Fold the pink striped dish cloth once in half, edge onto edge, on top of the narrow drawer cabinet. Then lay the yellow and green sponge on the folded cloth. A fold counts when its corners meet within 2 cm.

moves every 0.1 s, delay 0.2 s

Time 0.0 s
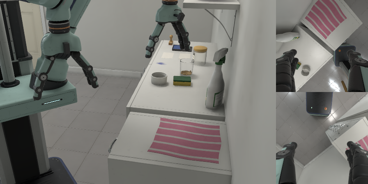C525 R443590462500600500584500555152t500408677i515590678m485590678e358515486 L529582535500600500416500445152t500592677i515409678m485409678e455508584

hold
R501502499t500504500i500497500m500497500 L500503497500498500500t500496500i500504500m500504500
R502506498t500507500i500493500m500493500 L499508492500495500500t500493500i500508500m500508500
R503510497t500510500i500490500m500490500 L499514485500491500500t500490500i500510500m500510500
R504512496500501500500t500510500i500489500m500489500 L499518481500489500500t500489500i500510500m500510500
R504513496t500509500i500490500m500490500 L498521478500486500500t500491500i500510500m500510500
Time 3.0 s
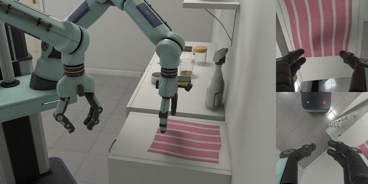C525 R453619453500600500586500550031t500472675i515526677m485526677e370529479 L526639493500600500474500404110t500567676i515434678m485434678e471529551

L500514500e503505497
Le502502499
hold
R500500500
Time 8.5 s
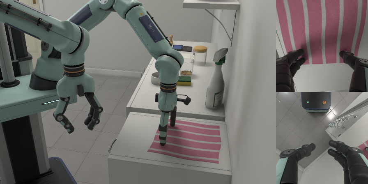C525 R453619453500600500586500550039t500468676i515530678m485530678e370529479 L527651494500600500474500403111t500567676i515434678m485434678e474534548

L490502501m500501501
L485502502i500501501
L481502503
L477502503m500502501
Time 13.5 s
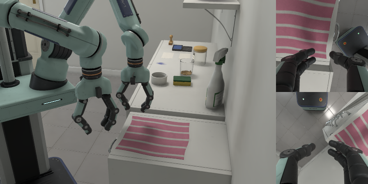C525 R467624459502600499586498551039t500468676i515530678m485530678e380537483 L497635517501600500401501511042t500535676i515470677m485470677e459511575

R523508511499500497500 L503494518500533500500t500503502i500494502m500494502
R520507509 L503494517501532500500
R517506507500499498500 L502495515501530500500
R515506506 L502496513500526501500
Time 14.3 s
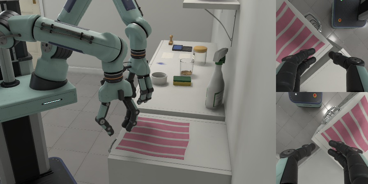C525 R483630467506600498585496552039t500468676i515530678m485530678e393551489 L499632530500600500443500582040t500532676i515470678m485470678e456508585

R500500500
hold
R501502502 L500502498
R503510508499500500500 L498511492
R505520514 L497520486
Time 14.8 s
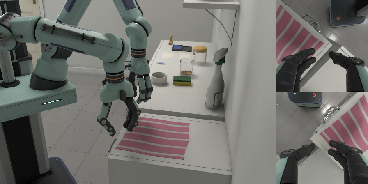C525 R484631467506600498585496552039t500468676i515530678m485530678e394553490 L499631530500600500448500585040t500532676i515470678m485470678e456508586

R506527517 L496527484
R505529516499500501500 L496529485500500499500e517513485
R503527512 L496527489
R502525508 L498524494
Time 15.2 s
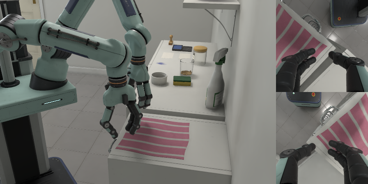C525 R486638472506600497585497552039t500468676i515530678m485530678e396555492 L498639526499600500447500585040t500532676i515470678m485470678e460511581

R501520503 L499520497
R500515501 L499515499499500500500
R500507500 L500507500
hold
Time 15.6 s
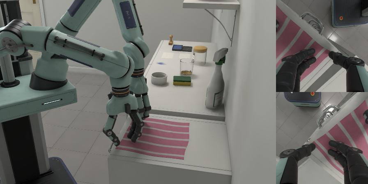C525 R487648476505600496585498552039t500468676i515530678m485530678e398560493 L497648522500600500448500585040t500532676i515470678m485470678e466516576

hold
hold
R500501500500501499500 L500502500500501500500
R500502500 Lt500500501i500499500
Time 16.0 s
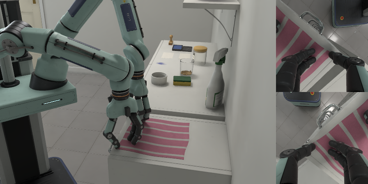C525 R487651476505600496585498552039t500468676i515530678m485530678e398560493 L497651522500600500447500585040t500532676i515470678m485470678e467517575

R499503499
R500503500t500501500i500498500m500498500 L500502499t500499500i500502500m500502500
R502503501t500500501i500499500m500499500 L501502498i500501500m500501500
R504503502500500500500t500504499i500497499m500497499 L502502496t500492498i500506499m500506499
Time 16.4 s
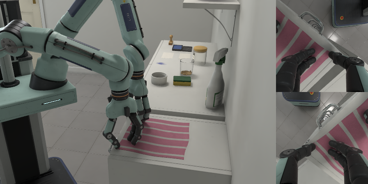C525 R487651476506600496586497552039t500469676i515530678m485530678e398559493 L497651522500600500448500585039t500532677i515470678m485470678e467517575

R505503502t500512497i500492498m500492498 L502502496t500485496i500511497m500511497
R505503503i500492498m500492498 L503501496t500480494i500514496m500514496
R504502503t500515495i500488497m500488497 L503501496t500484495i500513497m500513497
R504501503t500514496i500488497m500488497 L502500495t500489497i500510498m500510498
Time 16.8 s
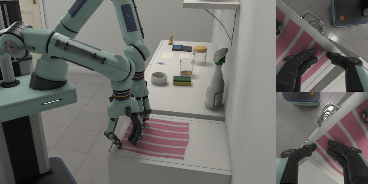C525 R488651476505600496586497552028t500475675i515525677m485525677e399561494 L498651521500600500448500586022t500522674i515477676m485477676e467517575

R504501502t500511497i500489498m500490498 L502500495t500493499i500508499m500508499
R504501502t500508498i500492498m500492498 L502501496t500494499i500507499m500507499
R504501503t500506499i500493499m500493499 L502502497t500495499i500506499m500506499
R504501502t500505499i500494499m500494499 L502503497t500494499i500506499m500506499
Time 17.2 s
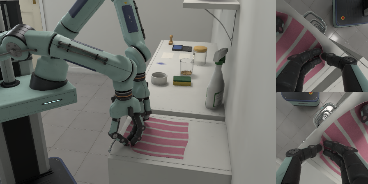C525 R490652477506600496586497552002t500489671i515514674m485514674e400564495 L499652519500600500448500586000t500508670i515488674m485488674e468518573

R503502501t500505499m500495499 L502503498t500493498i500506498m500506498
R501503500t500506499i500494499m500494499 Li500506499m500506499
R500504500t500507498 Lt500492497i500507498m500507498
Ri500494499m500493498 L500502500
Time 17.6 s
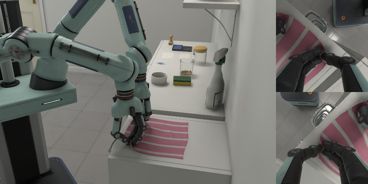C525 R491652478506600496586497552000t500492671i515509674m485510674e401566496 L500652518500600500448501586000t500508672i515491674m485491674e469519572

Rt500508497i500493498m500492497 Lt500491497i500508498m500508498
Lm500508497
Lt500490496i500508497
Ri500493498m500492497 Li500509497m500509497
Rt500509496
hold
Rm500491497 Lt500489495
hold
Ri500492498 Lm500509496
R498504500 L498503500
R492502501t500510496 L492501502
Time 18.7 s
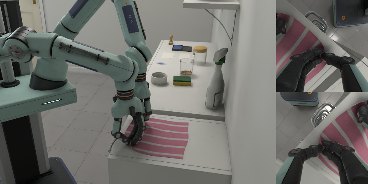C525 R491652478506600496586497552000t500492672i515508674m485509676e401566496 L500652518500600499448501586000t500508673i515492676m485492676e469519573

R484500503 L485499503
R476498504i500492497m500491496 L477496505
R472496505i500491497 L473495505i500510496
R471495506t500511495m500490496 L472495506
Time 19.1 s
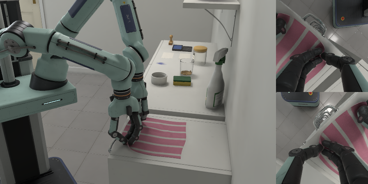C525 R488652479506600496586497552000t500492673i515508675m485509676e399561495 L497651518500600499448501586000t500508673i515491676m485491676e467518573

R472496506 L472497506
R472497506 L472497506m500510496
R474496505i500490496 L474497505
R481493504m500489496 L481494503
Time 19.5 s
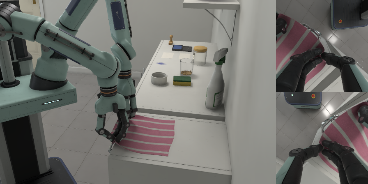C525 R475650481506600496586497552000t500492673i515508676m485509676e391546492 L484650521501600499448501586000t500508673i515492676m485491676e462513575

R491490501501501502500 L491491502500499500500t500488495
R504486498504504504500t500512495 L503486499499495501500
R513483495507509505500 L513483497497491502500
R519483494508515504500i500490496m500489495 L520483496496485503500
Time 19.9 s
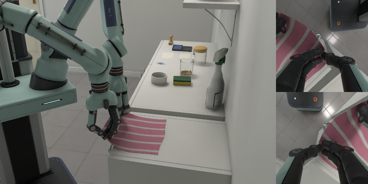C525 R469647483505600497586497551000t500492673i515508676m485508677e385538491 L477646522501600499447501585000t500508673i515491676m485491676e458510577

R521484493509521502500t500513494i500489496 L522484496494479504500t500488494i500511495m500511495
R523486492509525501500 L524485496493475504500
R523488491508527500500 L525487496493474505500
R522492492507527499500m500488495 L524491495496474506500
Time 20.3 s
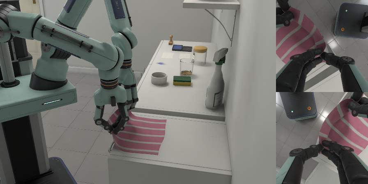C525 R475640481501600507595497532000t500492674i515508676m485509677e390546490 L484640521498600493431503572000t500507673i515491676m485491676e456509582

R520495493506527497500 L522494496498473508500
R518497493505527497500 L521497495500474508500
R516498494504525497500 L519498496501476508500
R514500496503521497500 L516499497501480507500
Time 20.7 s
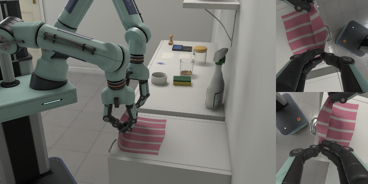C525 R486636477508598517599494488000t500492674i515508677m485509677e395556489 L495635518492599485407498535000t500507673i515491676m485491676e458510584

R511499496502516498500 L513499497500486505500
R506499497501509499500 L506500498500493502500
R502500499
Ri500488495
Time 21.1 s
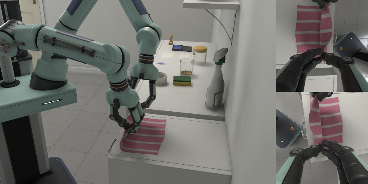C525 R491635475515597517592493460000t500492674i515508677m485509677e396558488 L501635517487598483401489511000t500507673i515491676m485491676e462513581

hold
hold
hold
hold
hold
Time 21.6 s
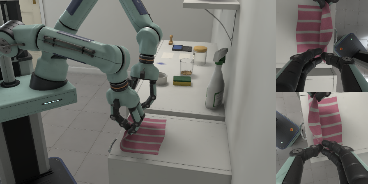C525 R492635475516597517591492460000t500492674i515508677m485508677e396559488 L501635517488598483401489510000t500507673i515491676m485491676e463513581

hold
hold
hold
L500500500500499500500
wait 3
R504501499501506499500 L504501500501494502500
R509503498502512498500 L509502500502487504500
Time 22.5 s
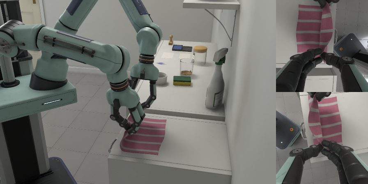C525 R492635475516597517591492460000t500492674i515508677m485508677e396559488 L501635517488598483401489509000t500507673i515491676m485491676e462513581

R513505498504517497500 L513504499503482505500
R515506498504520496500 L515505498504479505500
R514507497504520496500 L515506499504478505500
R513508498504518496500 L513507499504479505500
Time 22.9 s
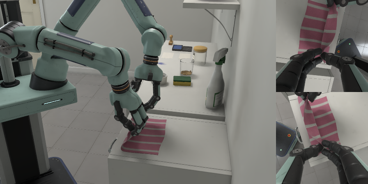C525 R495637475521596517584492446000t500492674i515508677m485508677e396560488 L505636517486598484401485493000t500507673i515492676m485491676e465515579

R513510497505515496500 L514509499503483504500
R513511496506512496500 L514510499501486503500
R512513495507510495500 L514513499500489502500
R512514496507509495500 L514515499500490502500
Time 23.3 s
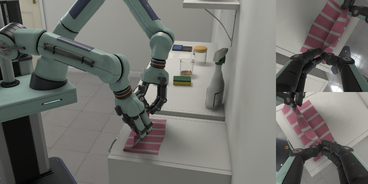C525 R502641473531594517565493424000t500492674i515508677m485508677e396561487 L512640516483597485410478461000t500507673i515492676m485491676e469519574

R509514496506507496500 L512514499499492502500
R507512497504505497500i500489495 L510512499499494501500i500510496
R504505499502503498500t500504497i500497498m500496497 L505507500t500497498i500503498m500503498
R501502499t500488501i500511500m500511500 L502502500500499500500t500512502i500489501m500489501
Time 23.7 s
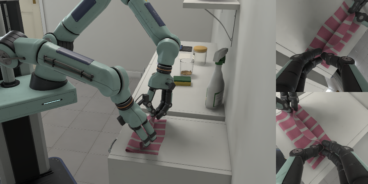C525 R506646472538590521556496417000t500492674i515508677m485508677e397567484 L517645516482597482417476451000t500507673i515492676m485491676e473523572

Rt500477503i500521502m500521501 L500499500t500523503i500479502m500480502
Rt500475504i500523502m500523502 Lt500525503i500478502m500478502
Rt500484502i500515501m500515501 Lt500516502i500485501m500486501
Rt500494500m500506500 Li500494500
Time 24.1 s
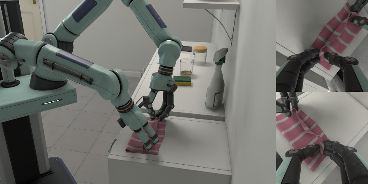C525 R507648472540589522553497415020t500478676i515520677m485521678e397568483 L518647516482597481418475448020t500522676i515479678m485479678e475525571

Lt500501500
hold
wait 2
R499498500 L500499500
R498493499 L501493501e500498505
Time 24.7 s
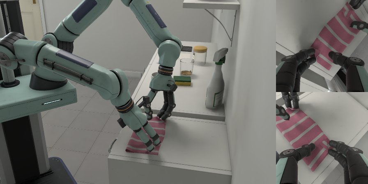C525 R507647472540589522553497415040t500468676i515531678m485531678e396568483 L518647516482597481418475448040t500532676i515469678m485470678e475525571

R496486498 L501486502
R495480498 L502482502
R493477497 L501480502
R490476494499498501500 L499477502
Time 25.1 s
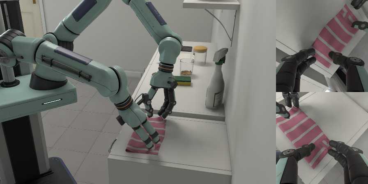C525 R506644471540589522553497415040t500468676i515531678m485531678e396565483 L518643516482597481418475448040t500532676i515469678m485469678e474524573

R487476491497496502500 L496474501500502499500
R483481488493490504500 L488479499502509497500
R480488485489485506500 L480487497504516494500
R479492483487483508500 L474493495505519493500
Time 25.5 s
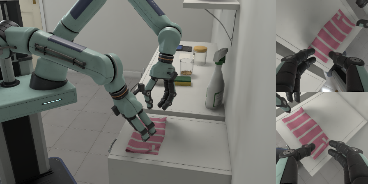C525 R502634468538590520557495418040t500468676i515531678m485531678e392558482 L518633517483597482416476450040t500532676i515469678m485469678e470519575

R478492483486482508500 L472494494505520492500
R477493484486482508500 L471494495505519492500
R478493484486483508500 L473494495504518493500
R481495485488485507500 L476495495504516494500
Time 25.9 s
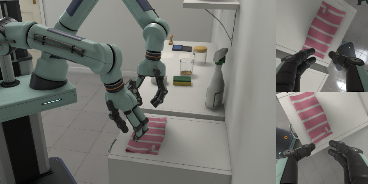C525 R492630461524596511576488437040t500468676i515531678m485531678e392555484 L507630515490599492404489475040t500532676i515469678m485469678e463514575

R484496488490487506500 L480496496504513495500
R487497491492490505500 L484497497503510496500
R490497493494493504500 L488498498502508497500
R494498496496496503500 L494499499
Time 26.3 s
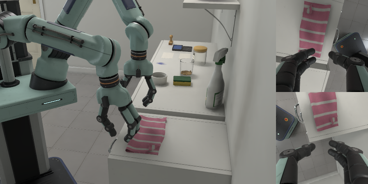C525 R484628455515599499589486456040t500468676i515531678m485531678e391551486 L497628514498600499400498495040t500532676i515469678m485469678e457509575

hold
hold
hold
R493497501500497500500 L502503492499507499500t500499500i500501500m500502500
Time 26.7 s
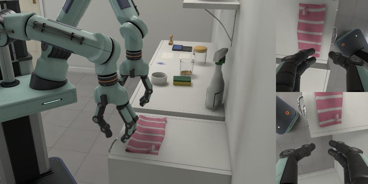C525 R482628453512599495591487461040t500468676i515531678m485531678e391549487 L495628513500600500400500501040t500532676i515469678m485469678e455508575

R485494501500493501500 L506507483499515498500t500495500i500505500m500505500
R478490500500491502500 L509511475499522497500t500492500i500508500m500509500
R474489500501489503500 L511513471498526496500t500489500i500511500m500511500
R469487500501487503500 L512514468497528496500t500489500i500512500m500512500
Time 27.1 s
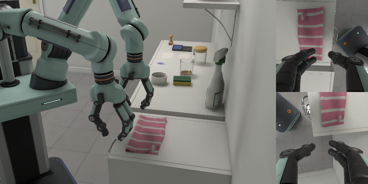C525 R479626454512599495593488465040t500468676i515531678m485531678e388545487 L497629510501600499401502511037t500531676i515470678m485471678e457510573

R464486500501485503500 L513514466497530495500t500498499i500502499m500502499
R462484500500484504500 L513515466497530495500t500492497i500507498m500507498
R461484501500483504500 L512514468497528495500t500498500i500502500m500502500
R463484502501484504500 L510514475498524496500i500503501m500503501
